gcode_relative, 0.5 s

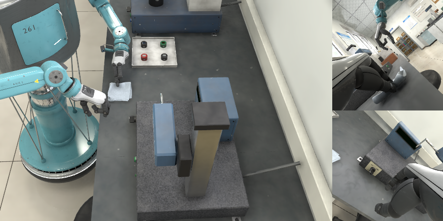R 506 -68 128, 0 0 -100, 77 64 0, 23, tips 15 20 124, 15 73 125, 6 44 74. L 367 150 20, 46 -46 -76, -53 53 -65, 0, tips 15 -40 126, 16 -55 127, 6 -45 63. Camera 1160 -496 1035, -41 50 -76, 75 66 3

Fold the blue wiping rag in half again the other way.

T1 G91 G1 X0.0 Y0.0 Z0.0 A0.0 B0.0 C0.0 S23.3
T2 G91 G1 X0.1 Y0.0 Z0.3 A0.0 B0.0 C0.0 S27.0
T2 M100 (thumb) -0.3 30.9 -1.8
T2 M100 (index) -2.7 -22.1 0.7
T2 M100 (middle) 0.0 1.0 7.4
